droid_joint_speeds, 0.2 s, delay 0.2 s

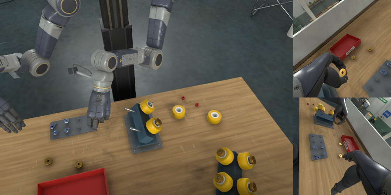R joints 69 44 -19 77 56 -114 -74, 389 -491 153, 0 1 -100, 71 70 0, 96, tips 15 -12 123, 21 106 124, 4 106 125, -13 107 122, -28 104 102. L joints -37 44 -14 75 -1 -85 37, 479 -186 153, -10 -15 -98, -96 29 6, 21, tips 15 -29 124, 23 -63 125, 6 -66 125, -10 -43 55, -22 -42 51. Torso joints 665. Base. Camera 1010 -122 870, -63 16 -76, 25 97 0

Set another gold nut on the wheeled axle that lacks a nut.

[0.00, 0.00, 0.00, 0.00, 0.00, 0.00, 0.00, 0.00, 0.000, 0.000, 0.000, 0.000, 0.000, 0.000, 0.000, 0.000, 0.000, 0.000, 0.000, 0.000, 0.000, 0.000, 0.000, 0.12, -0.14, 0.20, 0.52, -0.05, -0.48, 0.33, 0.93, 0.000, 0.000, 0.000, 0.000, 0.000, 0.000, 0.000, 0.000, 0.000, 0.000, 0.000, 0.000, 0.000, 0.000, 0.000, 0.000, 0.000, 0.000, 0.00]
